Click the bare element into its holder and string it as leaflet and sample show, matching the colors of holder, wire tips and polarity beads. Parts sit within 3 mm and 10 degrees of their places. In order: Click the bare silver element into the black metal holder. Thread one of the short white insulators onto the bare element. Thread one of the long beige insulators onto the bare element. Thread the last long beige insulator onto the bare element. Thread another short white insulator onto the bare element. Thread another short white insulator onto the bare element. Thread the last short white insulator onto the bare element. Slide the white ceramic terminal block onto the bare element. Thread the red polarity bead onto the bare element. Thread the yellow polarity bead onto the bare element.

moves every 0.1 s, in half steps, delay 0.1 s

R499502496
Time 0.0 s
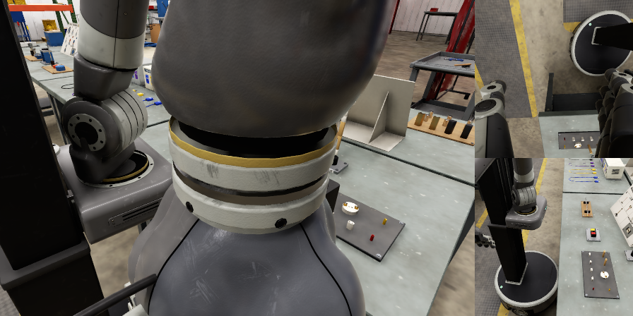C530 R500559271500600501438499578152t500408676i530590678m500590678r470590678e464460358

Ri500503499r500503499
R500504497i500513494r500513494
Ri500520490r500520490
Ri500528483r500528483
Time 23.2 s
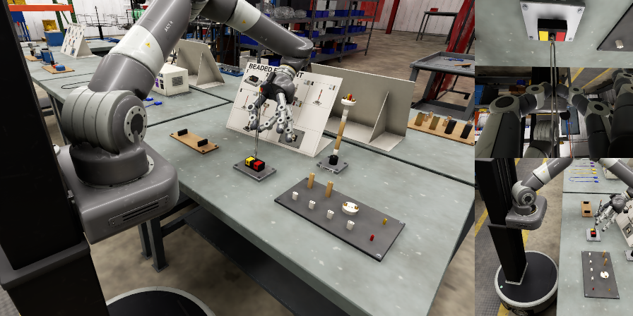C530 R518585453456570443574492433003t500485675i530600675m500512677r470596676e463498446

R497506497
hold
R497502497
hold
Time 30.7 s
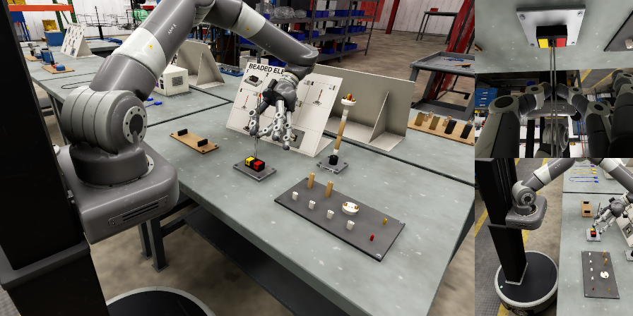C530 R519590452448569450563492423003t500485675i530600675m500512677r470595677e467501447

R498502494502514499500
R498500494500512500500
R497500497500508500500
R497502497500504500500
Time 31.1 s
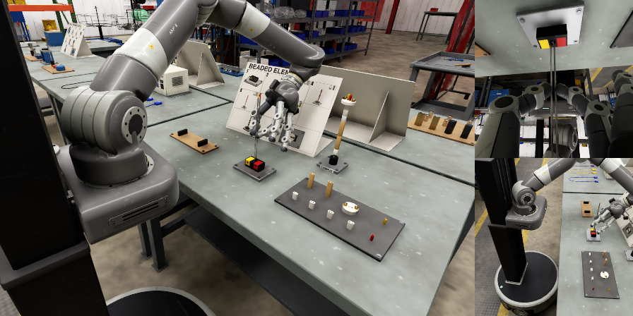C530 R519590452444570456556492417003t500485675i530600675m500512677r470595677e468501446

hold
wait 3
R499502496
R499504496
R497506497
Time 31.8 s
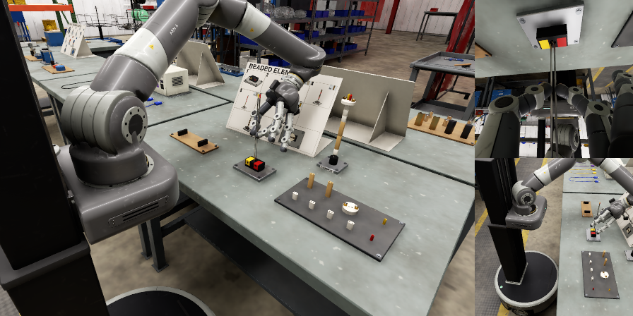C530 R519590452444570456555492417003t500485675i530600675m500512677r470595677e468501446

R497506497
R497506497
R497506497
R497508497
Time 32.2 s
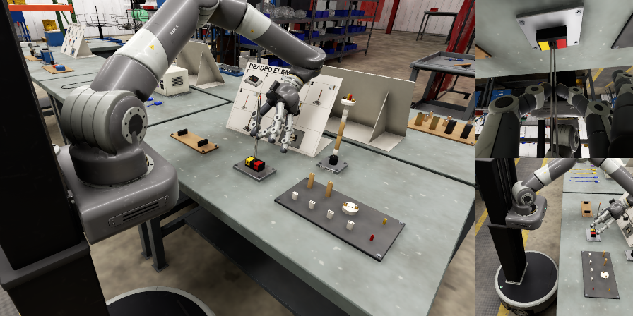C530 R519591452444570456555492417003t500485675i530600675m500511677r470595677e469502447

hold
R496506495
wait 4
R496504495
R496502495
R496500495
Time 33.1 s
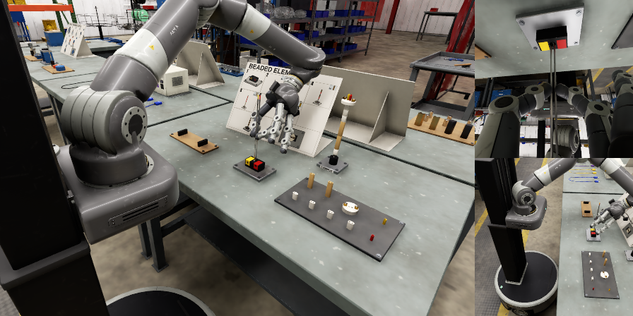C530 R519591452444570456555492417003t500485675i530600675m500511677r470595677e468502447

R498500494
R499498496
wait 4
Rt500509497m500486494
Rt500501500m500499500
Rt500499500m500501500
Rt500498500m500503500
Rt500497499m500503499
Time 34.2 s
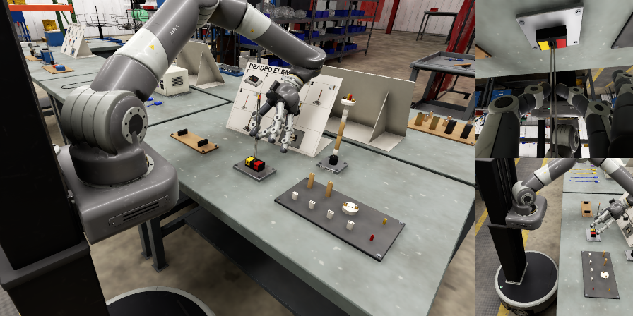C530 R519591452444570456555492417006t500483676i530600675m500513678r470595677e468501446

Rt500492500i500507496m500509500r500508496
Rt500487500i500514491m500511501r500517491
Rt500491500i500519487m500510501r500521487
Ri500516488r500519487
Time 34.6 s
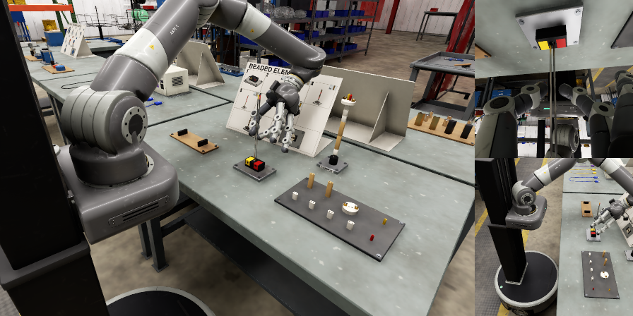C530 R519591452444570456555492417021t500476675i530606671m500520677r470603673e468501446

Rt500499500i500511491r500513490
Ri500507494r500508493
Rr500504496
R500498500r500503497
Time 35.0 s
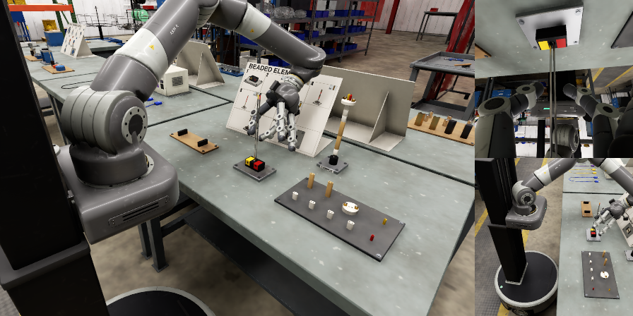C530 R519591452444570456555492417031t500471675i530622659m500526678r470622659e468501446

R505492503r500503497
R512486508r500503497
R518480511r500503497
R518480511r500503497
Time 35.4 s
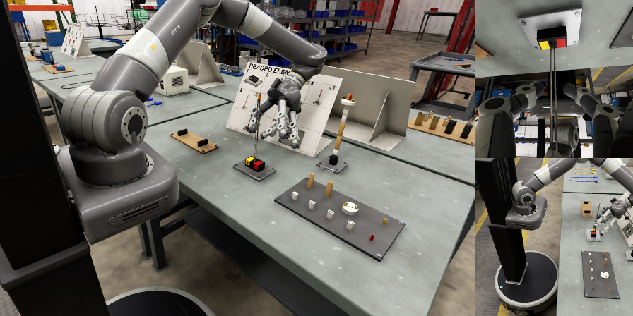C530 R521589454444570456555492417031t500471675i530624657m500526678r470620661e470501446

R514486509r500503497
R507492505
Rr500503497
Rr500503497
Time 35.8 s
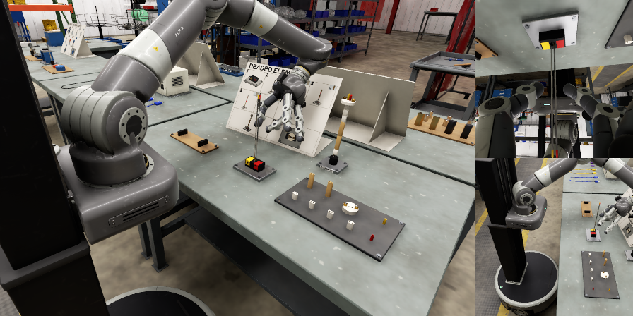C530 R524585456444570456555492417031t500471675i530624657m500526678r470618663e474502444

hold
hold
R502498493502498499500t500501500m500498500r500509493
R508490488503494500500t500506498i500497503m500490497r500507494
R518480481507490499500t500501500i500501500m500497499r500508493
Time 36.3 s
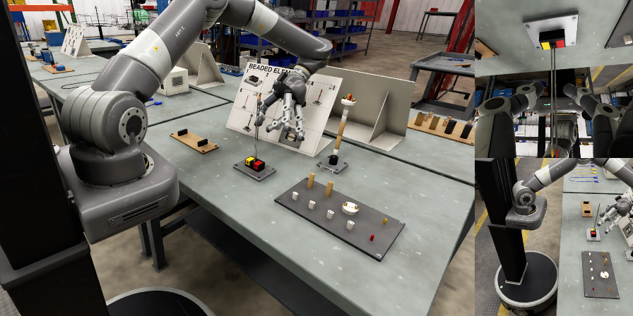C530 R525585456444570456556493417031t500471675i530624657m500526678r470617664e474502444

R528470478511486498500t500507498i500496503m500490497r500502498
R534462472514480498500t500499501i500501499m500505502r500505496
R539458469516476497500i500503497
R538470464517476498500i500505496
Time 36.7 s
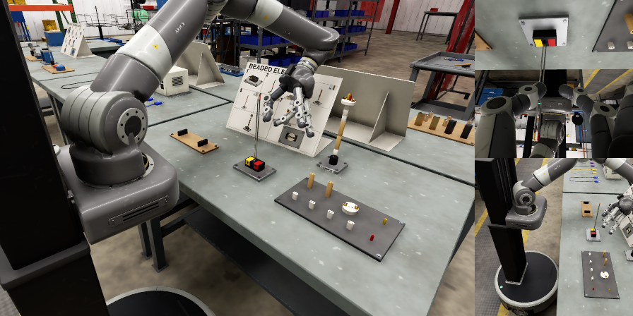C530 R531578452449574456565498424019t500476674i530619662m500518676r470620662e475497439

R532484461517476498500i500505496r500504496e522500489
R528496459519474497500i500503497
R524500460519474497500i500501499r500503497
R523502459517476495500i500502498r500504496
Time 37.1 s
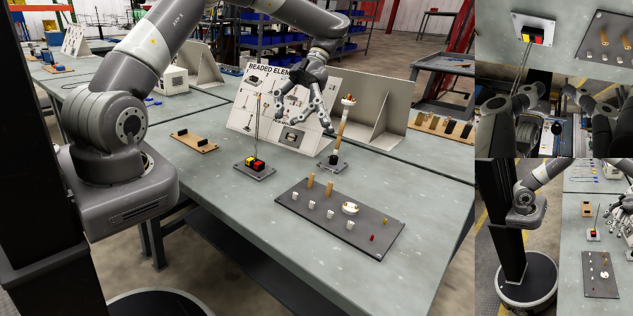C530 R540574444460582458579508440028t500473675i530623658m500525678r470622660e475489432

R523504459517476495500r500503497
R520504462519474497500r500505496
R518506463519474497500
R517508461517476495500r500503497
